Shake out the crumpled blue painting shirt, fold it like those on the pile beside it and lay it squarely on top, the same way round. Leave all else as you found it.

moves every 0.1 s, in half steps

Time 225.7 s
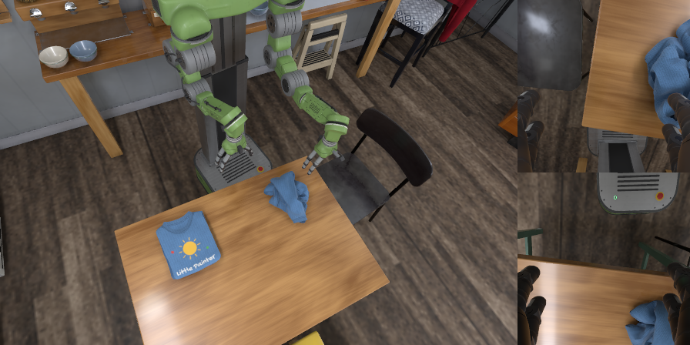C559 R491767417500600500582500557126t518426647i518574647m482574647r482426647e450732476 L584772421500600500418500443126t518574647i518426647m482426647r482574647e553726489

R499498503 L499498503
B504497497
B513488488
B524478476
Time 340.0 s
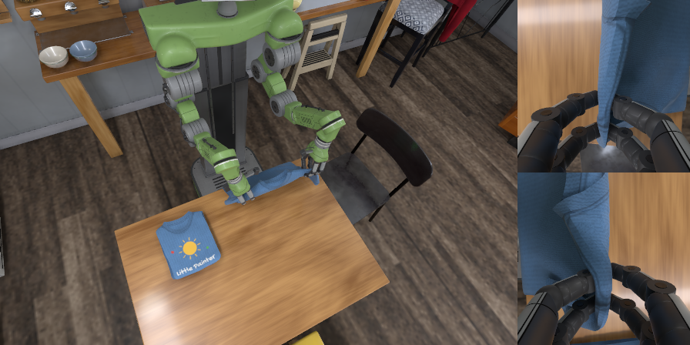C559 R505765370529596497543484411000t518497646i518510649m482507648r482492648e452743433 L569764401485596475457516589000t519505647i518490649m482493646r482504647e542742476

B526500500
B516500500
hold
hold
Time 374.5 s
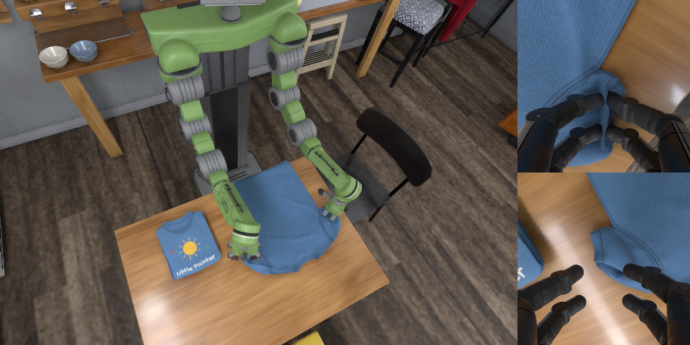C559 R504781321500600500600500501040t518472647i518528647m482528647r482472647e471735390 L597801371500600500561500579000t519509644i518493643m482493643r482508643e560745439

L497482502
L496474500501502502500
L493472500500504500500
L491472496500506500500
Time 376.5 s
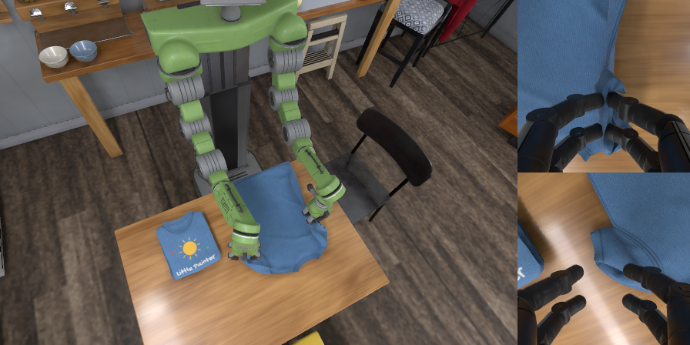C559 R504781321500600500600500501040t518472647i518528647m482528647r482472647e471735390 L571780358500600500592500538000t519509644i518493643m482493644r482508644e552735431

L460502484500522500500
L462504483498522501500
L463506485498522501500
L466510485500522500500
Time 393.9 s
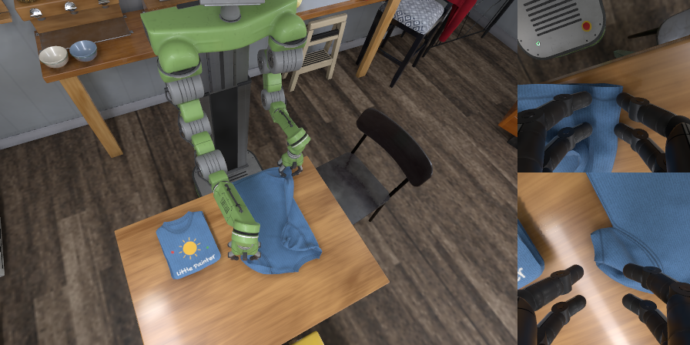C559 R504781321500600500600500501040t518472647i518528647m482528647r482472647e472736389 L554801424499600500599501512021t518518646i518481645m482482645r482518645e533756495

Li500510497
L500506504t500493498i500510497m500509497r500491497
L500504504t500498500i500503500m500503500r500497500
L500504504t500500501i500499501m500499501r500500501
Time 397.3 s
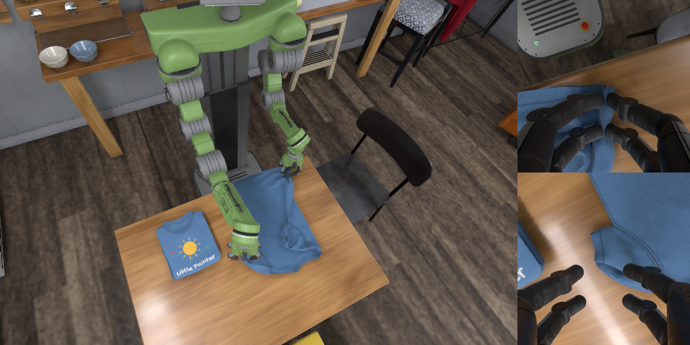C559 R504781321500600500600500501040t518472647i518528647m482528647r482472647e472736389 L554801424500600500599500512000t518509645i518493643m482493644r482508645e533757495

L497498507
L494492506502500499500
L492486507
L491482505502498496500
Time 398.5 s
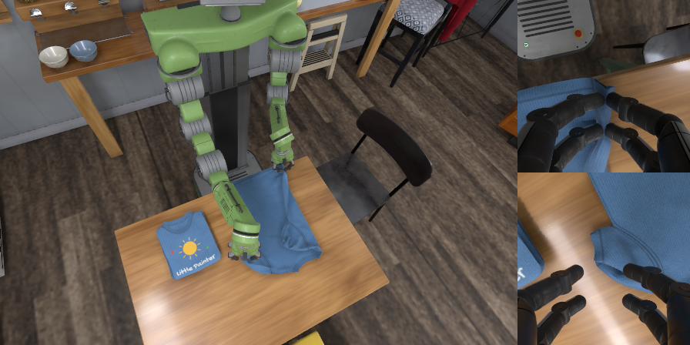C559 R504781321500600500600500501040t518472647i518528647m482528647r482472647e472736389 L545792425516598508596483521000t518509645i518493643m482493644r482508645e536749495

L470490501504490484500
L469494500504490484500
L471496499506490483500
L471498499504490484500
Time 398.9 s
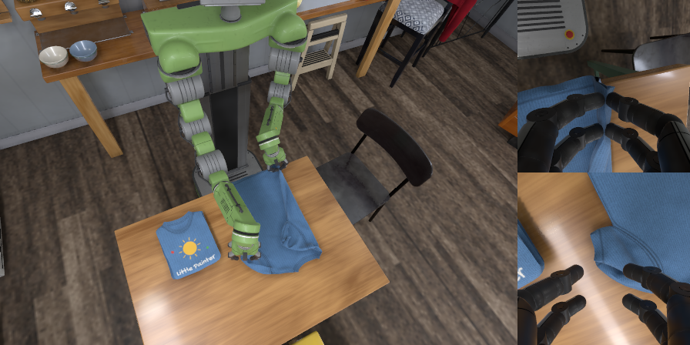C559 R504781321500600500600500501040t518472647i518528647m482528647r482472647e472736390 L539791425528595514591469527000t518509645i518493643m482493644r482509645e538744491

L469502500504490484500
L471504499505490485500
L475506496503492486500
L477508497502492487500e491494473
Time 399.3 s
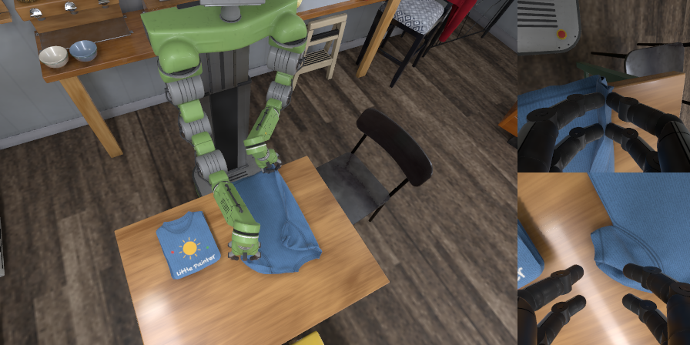C559 R504781321500600500600500501040t518472647i518528647m482528647r482472647e472736390 L534792424538591519585458532000t518509645i518493643m482493643r482509645e537739485

L478508499502492487500e490496476
L482510501501494490500e490498480
L484510500501496490500e491498482
L487512501500496493500
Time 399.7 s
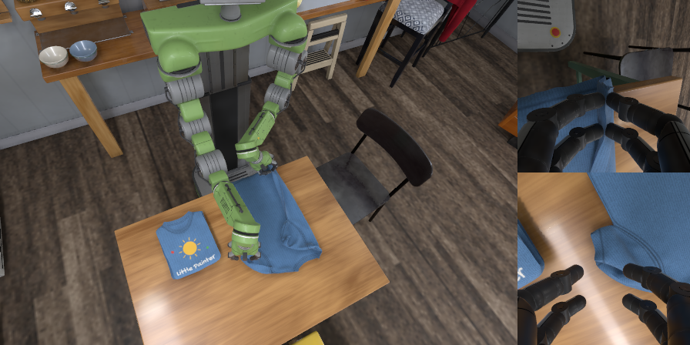C559 R504781321500600500600500501040t518472647i518528647m482528647r482472647e471736390 L530794424545587522579450535000t518509645i518493643m482493643r482509645e535738481

L488512500500496496500
L494512501501498497500
L496510500501500497500
L497510502
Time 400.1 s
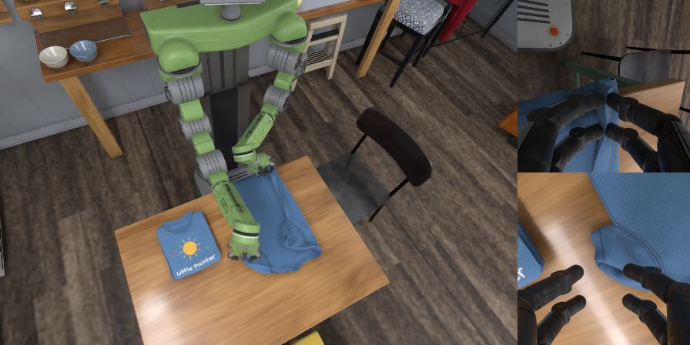C559 R504781321500600500600500501040t518472647i518528647m482528647r482472647e471735390 L529797424547585523578448536000t518509645i518493643m482493643r482509645e534739479

L498508501
L499504503
L499502503499498498500
hold
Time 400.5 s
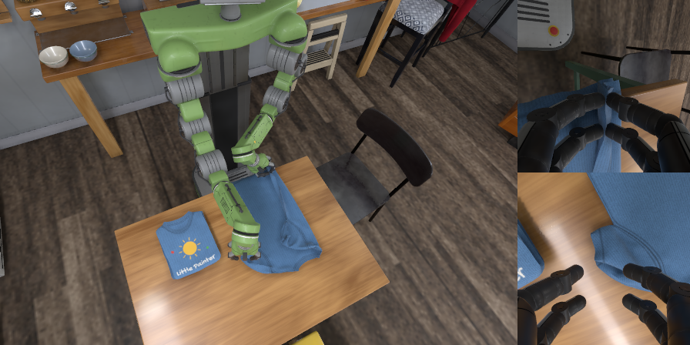C559 R504781321500600500600500501040t518472647i518528647m482528647r482472647e471735390 L529798424547585523577448537000t518509645i518493643m482493643r482509645e534740478

L501498502500500500500
L501498502
hold
hold
L502500503498500504500
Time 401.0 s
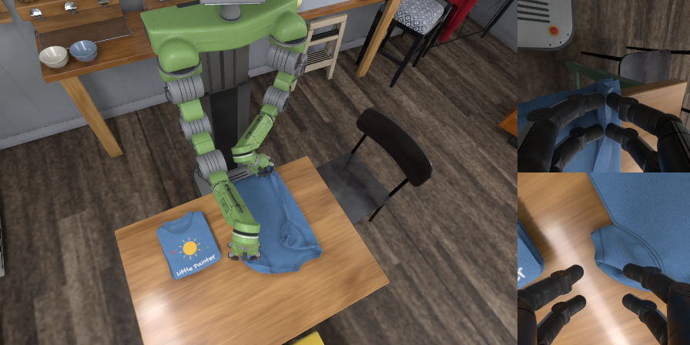C559 R504781321500600500600500501040t518472647i518528647m482528647r482472647e471735390 L529798424547585523577448536000t518509645i518493643m482493643r482509645e534740478

L505498504495500508500
L507496503493500511500
L507494503493500511500t500479489i500526485m500527485r500470482
L504496502494500513500t500484492i500521489m500521489r500476487
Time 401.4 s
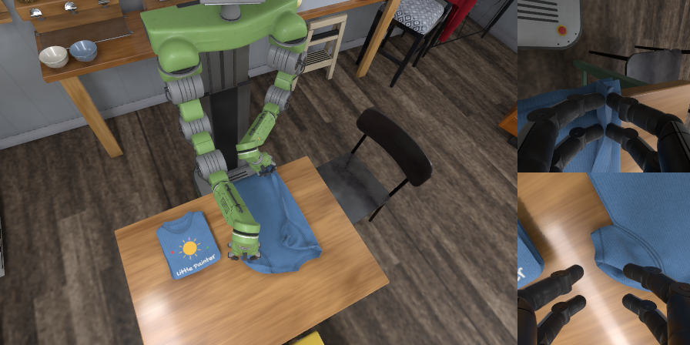C559 R504781321500600500600500501040t518472647i518528647m482528647r482472647e471735390 L530798424540589519581455539000t518509645i518493643m482493643r482509645e536742482

L501496502493500516500t500486493i500518491m500518491r500479489
L500498500493500516500t500490496i500512495m500513495r500485493
L497498499493500516500t500499499i500501500m500501500r500497498
L497498499491500517500t500508501i500490502m500490502r500508501
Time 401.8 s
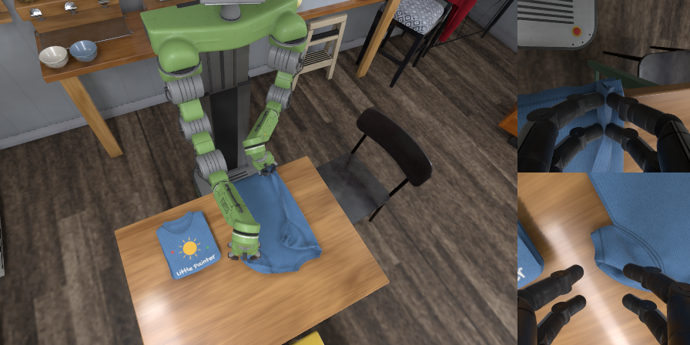C559 R504781321500600500600500501040t518472647i518528647m482528647r482472647e471735390 L530797423529595514585467541001t518509646i518493644m482493644r482509645e538744487

L497498499491500517500t500506501i500492502m500492502r500506501
L499498498493500516500t500511501i500487502m500487502r500512501
L499498498493500516500t500504501i500495501m500495501r500505501
L499498498491500517500t500507500i500492500m500492500r500508500
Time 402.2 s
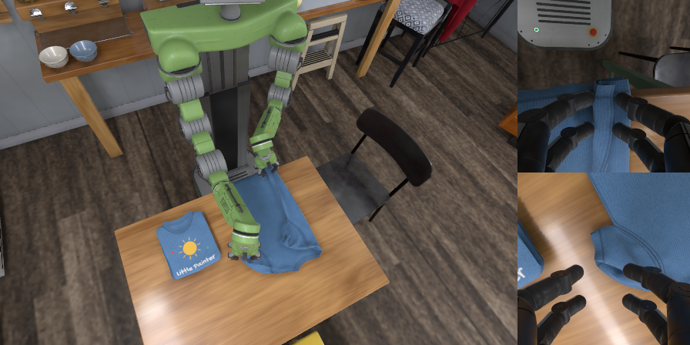C559 R504781321500600500600500501040t518472647i518528647m482528647r482472647e471735390 L529797423517598509589481542022t518519647i518482646m482481646r482519646e539746491

L496500498491500517500t500502500i500497500m500497500r500503500
Re502498499 L496500498491500517500t500506500i500494500m500494500r500506500e499518514
L497500499492500514500t500502500i500497500m500497500r500503500
L499500498494500513500t500506500i500494500m500494500r500506500
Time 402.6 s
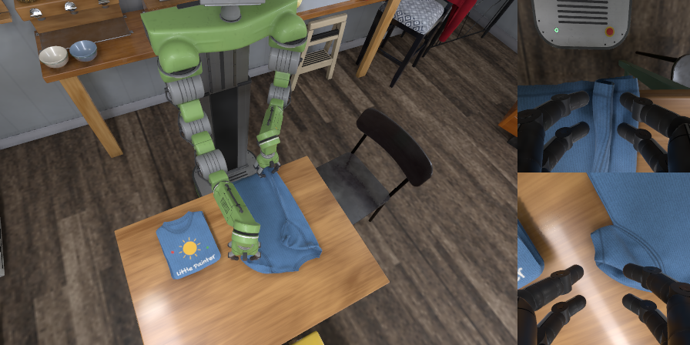C559 R504782321500600500600500501040t518472647i518528647m482528647r482472647e471735390 L528797422505600502590494543032t518524647i518476646m482476646r482524646e539750495

L499500498494500510500t500504500
hold
L500498500498500501500
hold
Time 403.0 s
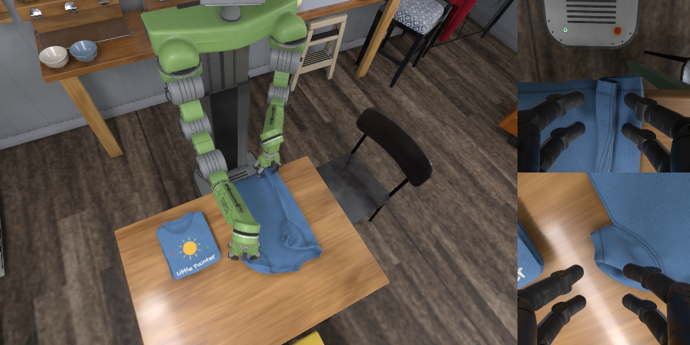C559 R504781321500600500600500501040t518472647i518528647m482528647r482472647e471735390 L528797421501600500590500543040t518528647i518472646m482472646r482528646e538750496

hold
L499500503
hold
L499500503
L499502503
hold
L498500501
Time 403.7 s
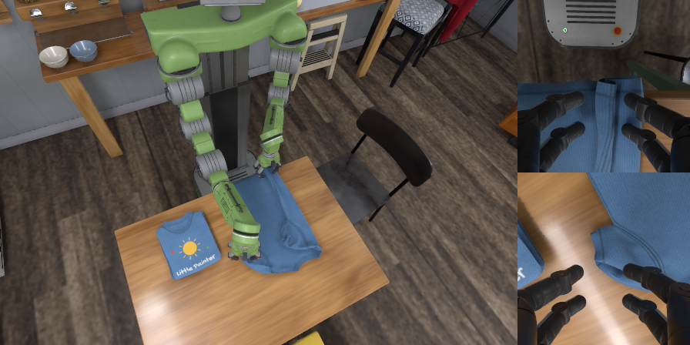C559 R504781321500600500600500501040t518472647i518528647m482528647r482472647e471735390 L528798421501600500590499543040t518528647i518472646m482472646r482528646e538750496

hold
hold
L500502500
L498504497
L497506495
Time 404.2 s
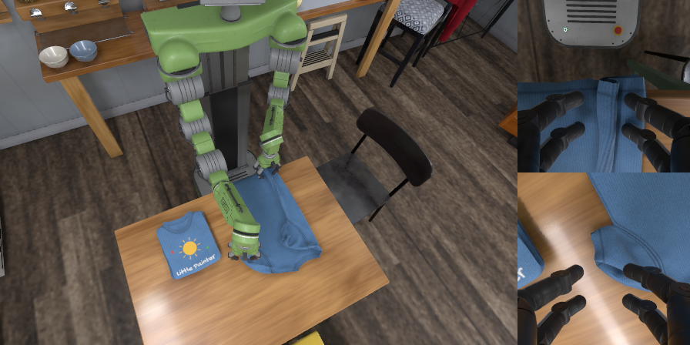C559 R504781321500600500600500501040t518472647i518528647m482528647r482472647e471735390 L528798421501600500590499543040t518528647i518472646m482472646r482528646e538751496

L495504496
L495502496
L492500495
L488500495
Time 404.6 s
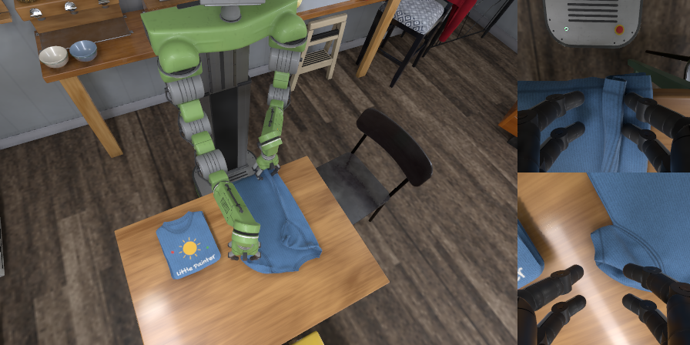C559 R504781321500600500600500501040t518472647i518528647m482528647r482472647e471735390 L526799419501600500590499543040t518528647i518472646m482472646r482528646e538751494

L485498495
L484498493
L486500492
L485500495
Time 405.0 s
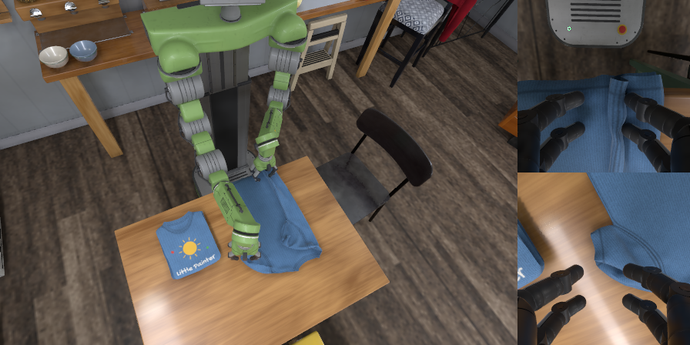C559 R504781321500600500600500501040t518472647i518528647m482528647r482472647e471735390 L523799417501600500590499543040t518528647i518472646m482472646r482528646e538751492

L485498495
L484498493
L484500493
L484498493
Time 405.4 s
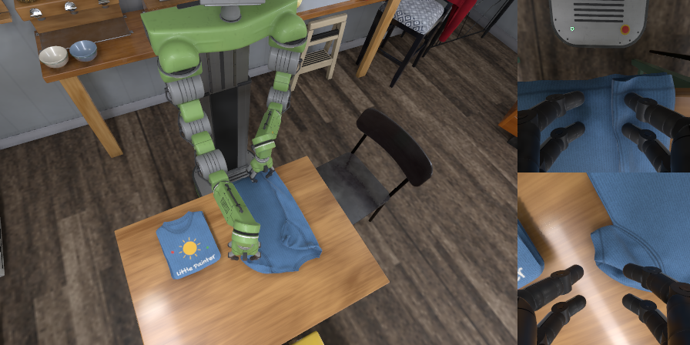C559 R504781321500600500600500501040t518472647i518528647m482528647r482472647e471735390 L520799416501600500590499543040t518528647i518472646m482472646r482528646e538751490

L484498493
L484498493
L484496493
L487496494
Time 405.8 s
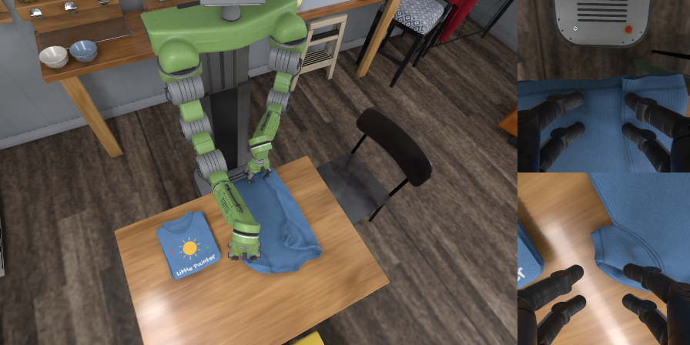C559 R504781321500600500600500501040t518472647i518528647m482528647r482472647e471735390 L517798414501600500590499543040t518528647i518472646m482472646r482528646e538751487

L490494494
L491488496
L492478495
L494468494
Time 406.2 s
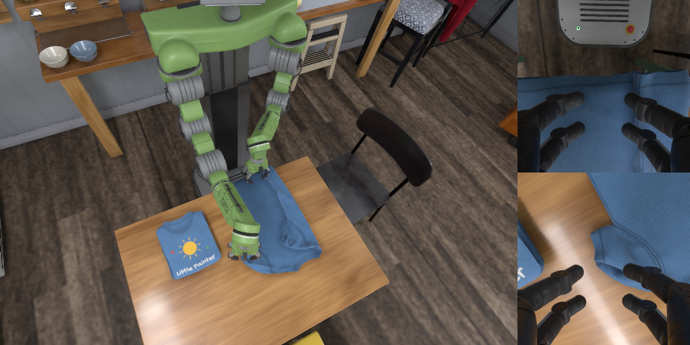C559 R504781321500600500600500501040t518472647i518528647m482528647r482472647e471735390 L515795412501600500590499543040t518528647i518472646m482472646r482528646e537749485

L496460493
L499462494
L500466493
L504472491
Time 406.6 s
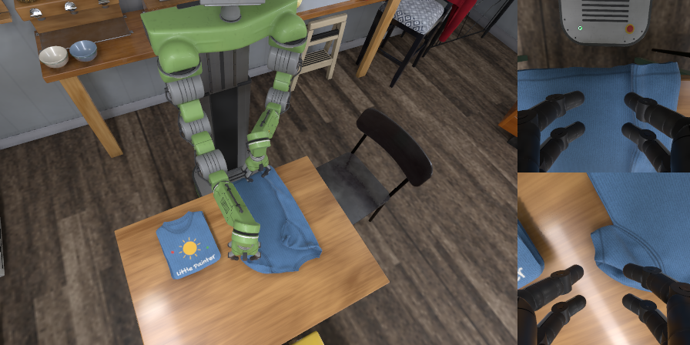C559 R504781321500600500600500501040t518472647i518528647m482528647r482472647e471735390 L515787411501600500590500543040t518528647i518472646m482472646r482528646e536745482

L508478486
L512482481500502500500
L513482476
L518484471500504500500
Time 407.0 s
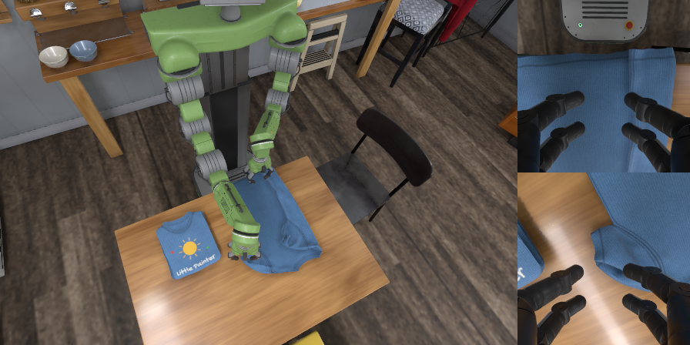C559 R504781321500600500600500501040t518472647i518528647m482528647r482472647e471735390 L517783406500600500591500542040t518528647i518472646m482472646r482528646e535743478

L522484466500506500500
L522484463500506500500
L525484460500506500500
L527484456498506501500
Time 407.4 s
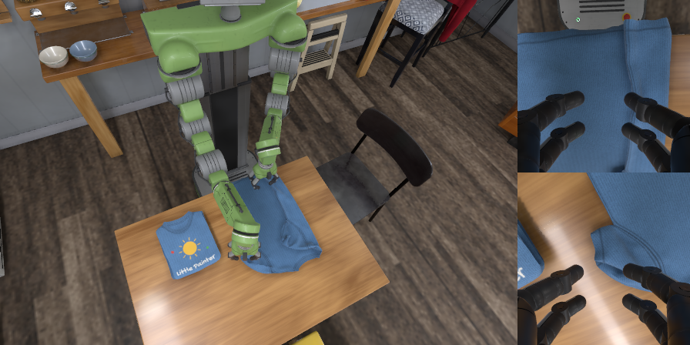C559 R504781321500600500600500501040t518472647i518528647m482528647r482472647e471735390 L523780397500600501593500537040t518528647i518472646m482472646r482528646e534741471

L531486454497506499500
L533486450499508498500
L533486450499508498500
L532488448497508499500
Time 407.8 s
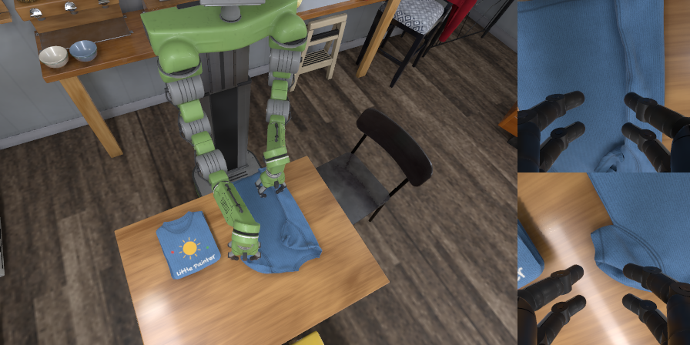C559 R504781321500600500600500501040t518472647i518528647m482528647r482472647e471735390 L530778386500600501595500532040t518528647i518472646m482472646r482528646e535739460

L534488447497508499500
L535490449500508500500e507482449
L533490450500508500500e509474453
Re501504497 L533492450497508499500e510478454
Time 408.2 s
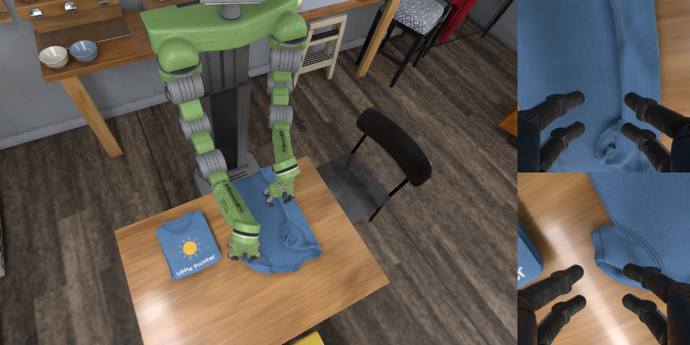C559 R504781321500600500600500501040t518472647i518528647m482528647r482472647e471735390 L537776374500600501597500526040t518528647i518472646m482472646r482528646e536734449

L534494452497508499500e513488455
Re502502496 L533494455497508499500e512494453
L532492456497508499500
L529496459497506499500
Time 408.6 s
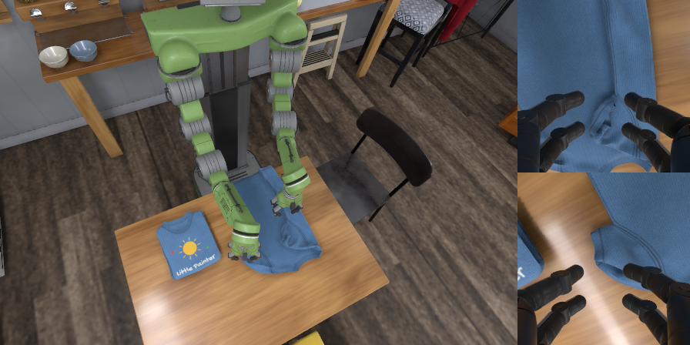C559 R504781321500600500600500501040t518472647i518528647m482528647r482472647e471736390 L544775364500600501598500520040t518528647i518472646m482472646r482528646e539732439

L526496466497506499500
L514498480
L504498495
hold
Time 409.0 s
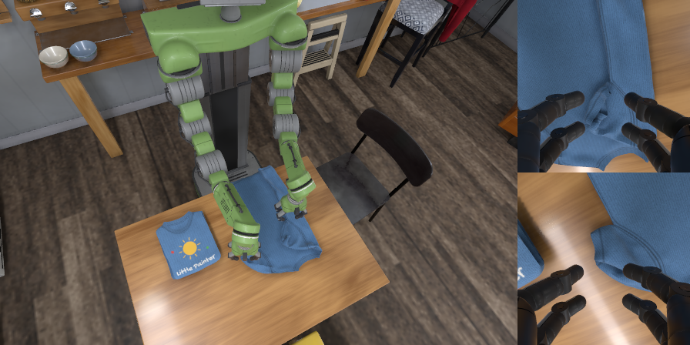C559 R504782321500600500600500501040t518472647i518528647m482528647r482472647e471736390 L547775360500600500598500518040t518528647i518472646m482472646r482528646e541731434

hold
hold
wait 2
L500498500
hold
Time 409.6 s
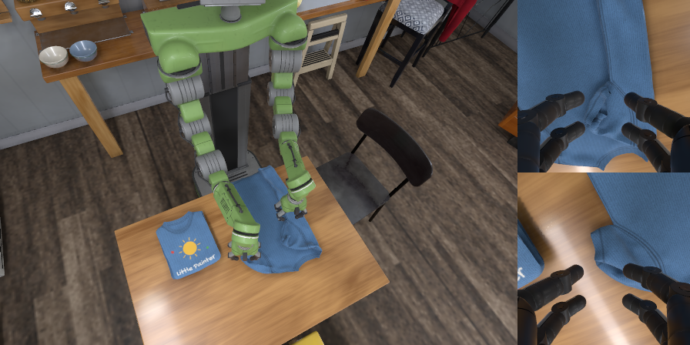C559 R504782321500600500600500501040t518472647i518528647m482528647r482472647e471736390 L547775359500600500598500518040t518528647i518472646m482472646r482528646e541731434

hold
hold
L504506500500502507500
L510514497498502513500
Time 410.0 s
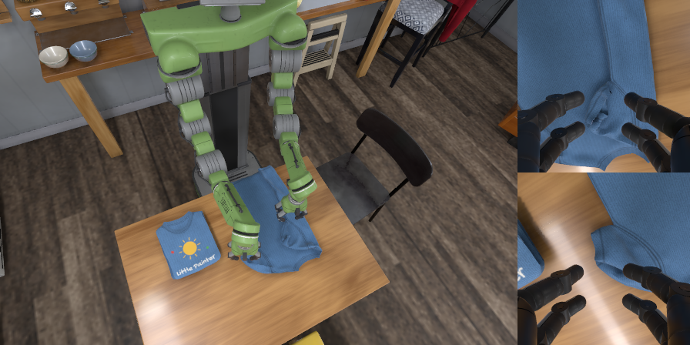C559 R504781321500600500600500501040t518472647i518528647m482528647r482472647e471736390 L548776359497600500598503517040t518528647i518472646m482472646r482528646e541731434

L512518493497502518500
L514520492497502518500
L514522492495502519500
L513522490496502521500
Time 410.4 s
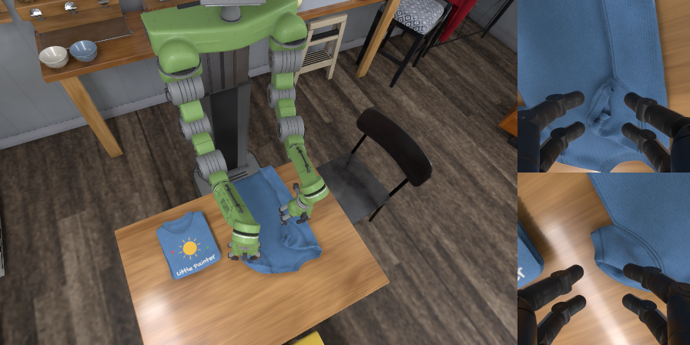C559 R504781321500600500600500501040t518472647i518528647m482528647r482472647e471736390 L550781357483598498597517516040t518528647i518472646m482472646r482528646e546733433

L511524491496504521500
L511524491497504518500
L510526494496502516500
L508524493495500512500
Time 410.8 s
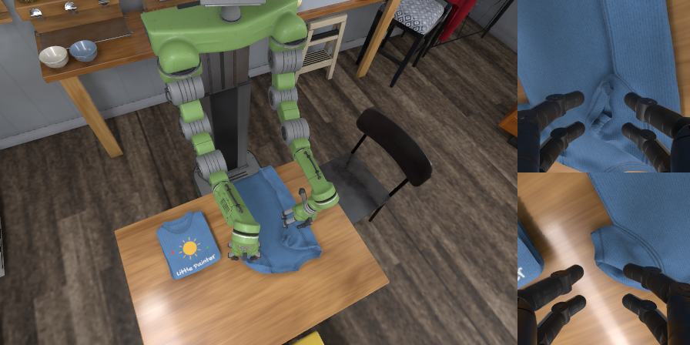C559 R504782321500600500600500501040t518472647i518528647m482528647r482472647e471736390 L552786354470595496594531513040t518528647i518472646m482472646r482528646e550734431

L505522497496500509500
L502522499499502505500
L500522500
L498522501
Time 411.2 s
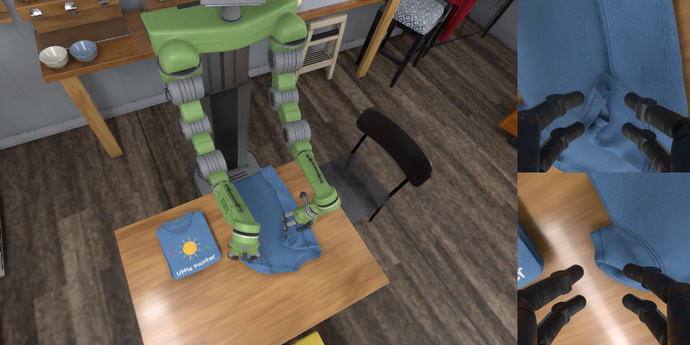C559 R504781321500600500600500501040t518472647i518528647m482528647r482472647e471736390 L552791353466594496593534512040t518528647i518472646m482472646r482528646e552736430

L497522502
L493520500
L492516498
L492512498
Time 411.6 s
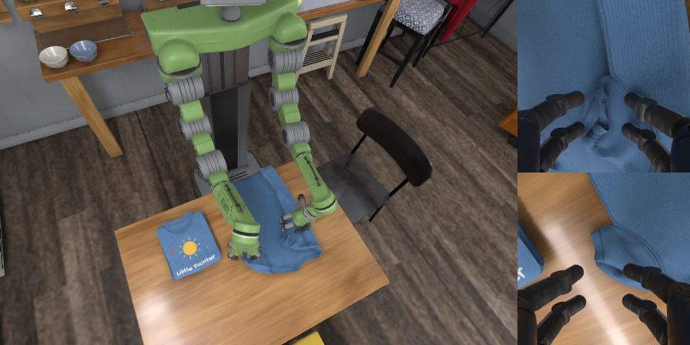C559 R504781321500600500600500501040t518472647i518528647m482528647r482472647e471736390 L551796353467594496593534512040t518528647i518472646m482472646r482528646e551738430

L490506499
L487500498498500501500
L485498495
L483498494
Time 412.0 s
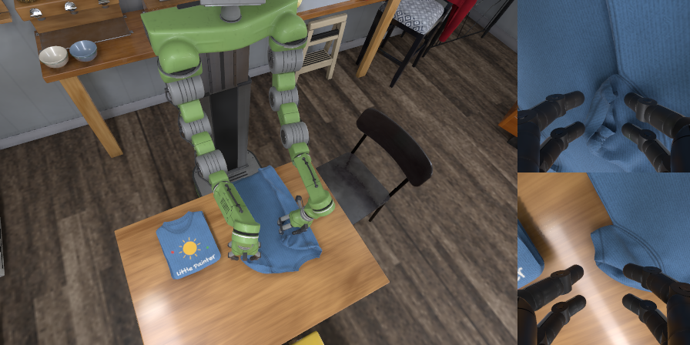C559 R504781321500600500600500501040t518472647i518528647m482528647r482472647e471736390 L548796352466594495593534512040t518528647i518472646m482472646r482528646e550738430

L481498495
L480498493
L478500494
L478500494
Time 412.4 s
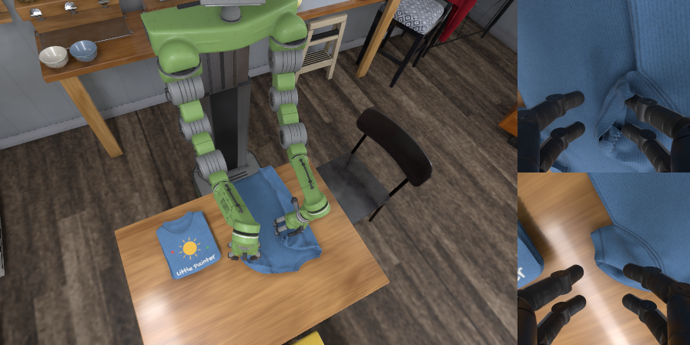C559 R504781321500600500600500501040t518472647i518528647m482528647r482472647e471736390 L544796350466594496593534512040t518528647i518472646m482472646r482528646e549738429

L478500494
L479498492
L478498494
L480496493
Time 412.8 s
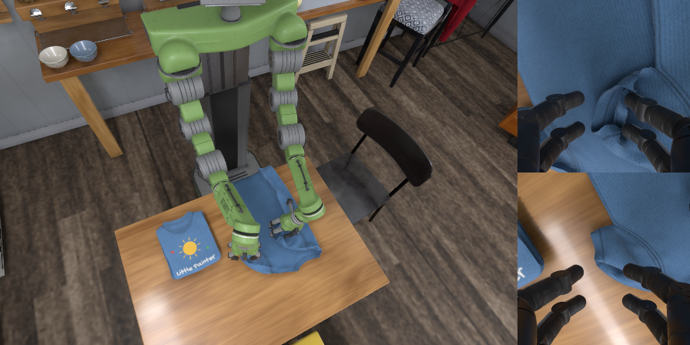C559 R504781321500600500600500501040t518472647i518528647m482528647r482472647e471736390 L539796348466594496593534512040t518528647i518472646m482472646r482528646e547737427

L478498494
L477498493
L477500493
L477498493
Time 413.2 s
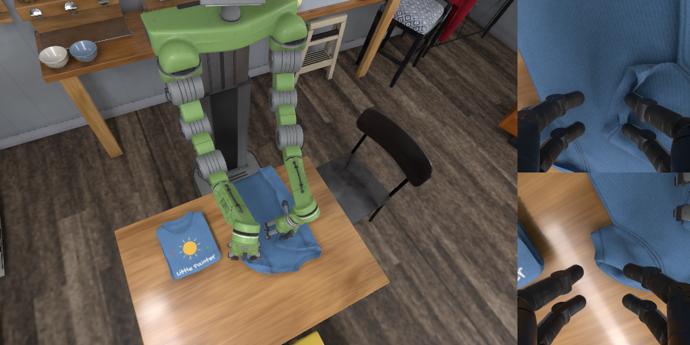C559 R504781321500600500600500501040t518472647i518528647m482528647r482472647e471736390 L534796346466594496593534512040t518528647i518472646m482472646r482528646e545736426

L477496493
L478496494
L481498495
L482498497
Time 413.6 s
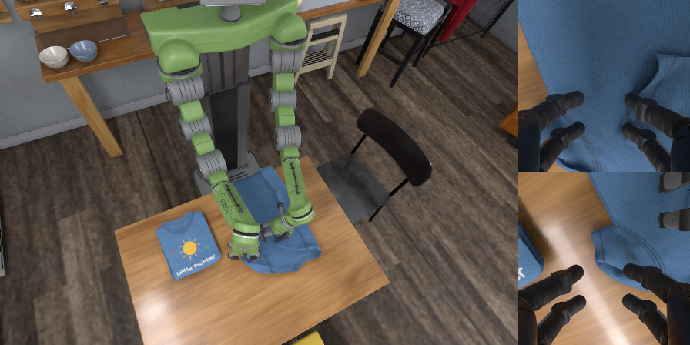C559 R504781321500600500600500501040t518472647i518528647m482528647r482472647e471736390 L530796344466594496593534512040t518528647i518472646m482472646r482528646e543736424

L484496496
L489494497
L492488498
L495480499
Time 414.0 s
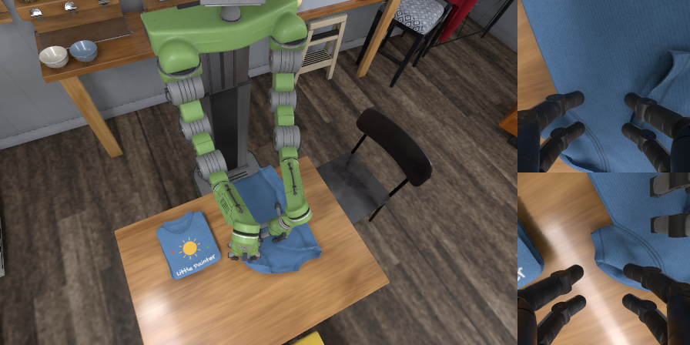C559 R504782321500600500600500501040t518472647i518528647m482528647r482472647e471736390 L527795343466594495593534512040t518528647i518472646m482472646r482528646e542735423

L495470499
L495462499
L497464499
L497468499
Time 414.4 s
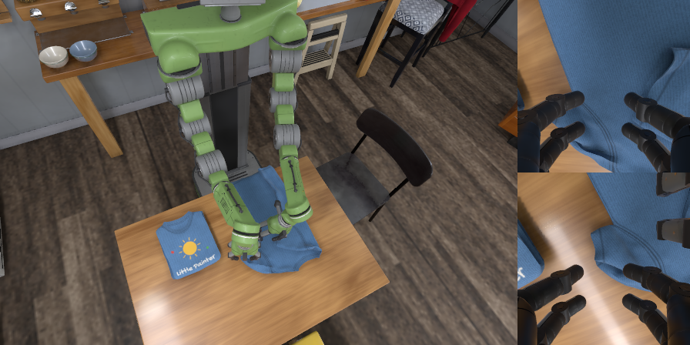C559 R504781321500600500600500501040t518472647i518528647m482528647r482472647e471736390 L527788342466594495593534512040t518528647i518472646m482472646r482528646e541732423

L500476500500498500500
L503482501500496500500
L508486502500494500500
L510488501500490500500
